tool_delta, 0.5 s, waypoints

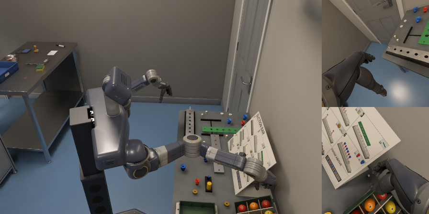R 461 1024 812, -2 100 5, 92 0 38, 26, tips 15 27 124, 24 67 125, 6 67 125, -10 40 66, -22 39 59. L 14 951 1510, 0 100 -1, -62 0 -78, 96, tips 15 12 123, 21 -106 124, 4 -106 125, -13 -107 122, -28 -104 102. Base. Camera 2023, -1 56 83, 100 2 0

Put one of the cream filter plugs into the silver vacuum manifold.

R482552592499471476501t500500500i499500500m500500500r500500500l500500500 L500500500 B500500500
